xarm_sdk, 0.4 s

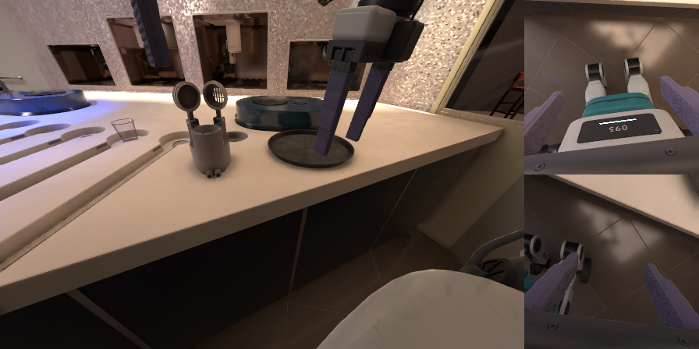R 305 -333 203, 8 1 -100, 4 -100 -1, 88. L 305 -6 331, 0 0 -100, 0 -100 0, 128. Camera 142 -51 325, 68 -48 -56, -57 -82 0
right.set_servo_cartesian([304.9, -333.1, 203.5, -179.4, -4.5, 2.2])
right.set_gripper_position(584)
left.set_servo_cartesian([304.7, -5.6, 331.3, 179.8, -0.1, 0.2])
left.set_gripper_position(850)

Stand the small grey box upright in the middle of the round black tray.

right.set_servo_cartesian([395.2, -292.4, 204.7, -178.1, -16.1, 6.7])
right.set_gripper_position(304)
left.set_servo_cartesian([305.2, -5.7, 331.1, 179.8, 0.0, 0.2])
